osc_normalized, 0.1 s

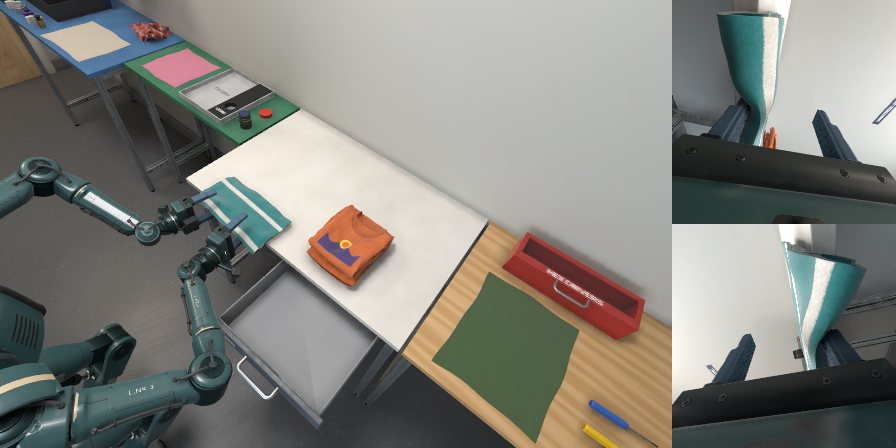R 645 -71 842, 99 13 -3, -3 0 -100, 76. L 641 65 842, 99 -15 -4, 4 0 100, 76. Base. Camera 299 -620 1690, 51 33 -80, 63 -77 9

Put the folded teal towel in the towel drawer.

[0.000, -0.001, -0.015, 0.012, 0.008, 0.000, -0.31, -0.001, -0.001, -0.014, -0.005, 0.008, -0.001, -0.31, 0.000, 0.000, 0.000]
